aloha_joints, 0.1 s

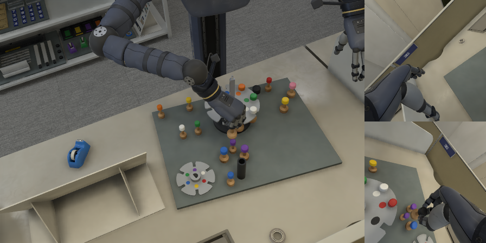R joints 79 41 -85 93 82 -51 -1, 590 -101 177, 0 0 -100, 61 79 0, 11, tips 15 28 124, 15 62 125, 6 45 63, -10 42 56, -22 42 51. L joints 62 47 -39 109 51 -97 41, 570 250 302, 0 0 -100, -100 0 0, 96, tips 15 12 123, 21 -106 124, 4 -106 125, -13 -107 122, -28 -104 102. Torso joints 680. Camera 1249 -313 1045, -63 6 -77, 21 97 -10
[1.077, 0.813, -0.686, 1.906, 0.897, -1.688, 0.715, 1.00, 0.015, 0.012, 0.123, 0.021, -0.106, 0.124, 0.004, -0.106, 0.125, -0.013, -0.107, 0.122, -0.028, -0.104, 0.102, 1.384, 0.707, -1.483, 1.614, 1.433, -0.893, -0.010, 0.11, 0.015, 0.028, 0.124, 0.015, 0.062, 0.125, 0.006, 0.045, 0.063, -0.010, 0.042, 0.056, -0.022, 0.042, 0.051, 0.680]

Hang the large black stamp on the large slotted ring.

[1.078, 0.813, -0.686, 1.906, 0.897, -1.688, 0.714, 1.00, 0.015, 0.012, 0.123, 0.021, -0.106, 0.124, 0.004, -0.106, 0.125, -0.013, -0.107, 0.122, -0.028, -0.104, 0.102, 1.339, 0.815, -1.522, 1.725, 1.392, -0.830, 0.004, 0.00, 0.016, 0.043, 0.120, 0.017, 0.049, 0.121, 0.006, 0.045, 0.063, -0.011, 0.042, 0.056, -0.022, 0.041, 0.051, 0.679]
